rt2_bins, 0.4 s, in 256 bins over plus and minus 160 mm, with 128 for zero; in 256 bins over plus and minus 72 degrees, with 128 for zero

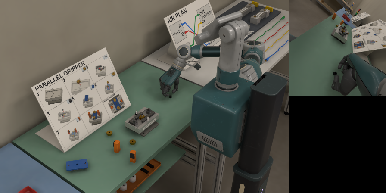R 469 -275 14, 1 0 -100, 16 99 0, 12, tips 18 28 106, 18 65 108, 7 44 74, -10 40 66, -22 39 60. Base. Camera -443 1046 1162, 51 -63 -59, -78 -63 0

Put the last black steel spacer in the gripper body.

0 128 128 115 128 128 128 225 128 128 128 128 128 128 128 128 128 128 128 128 128 128 128 128 128 128
